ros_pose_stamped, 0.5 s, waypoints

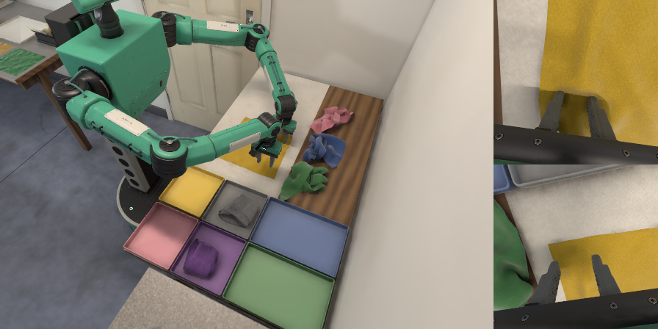R 652 9 80, 0 0 -100, -100 0 0, 44. L 649 213 13, 0 0 -100, -100 0 0, 33. Base. Camera 894 -696 1013, -26 56 -79, 91 42 0
right_pose: {position: {x: 0.6518, y: 0.0090, z: 0.0801}, orientation: {x: -0.706, y: 0.708, z: -0.001, w: 0.001}}
right_gripper: {position: 0.0438}
left_pose: {position: {x: 0.6489, y: 0.2126, z: 0.0133}, orientation: {x: 0.707, y: -0.708, z: 0.000, w: 0.002}}
left_gripper: {position: 0.0329}
base: {forward: 0.0000, left: 0.0000, turn_left: 0.000}

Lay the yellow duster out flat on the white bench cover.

right_pose: {position: {x: 0.6521, y: 0.0089, z: 0.0799}, orientation: {x: -0.707, y: 0.708, z: -0.001, w: 0.001}}
left_pose: {position: {x: 0.6603, y: 0.2124, z: 0.0111}, orientation: {x: 0.706, y: -0.708, z: 0.000, w: 0.003}}
left_gripper: {position: 0.0476}
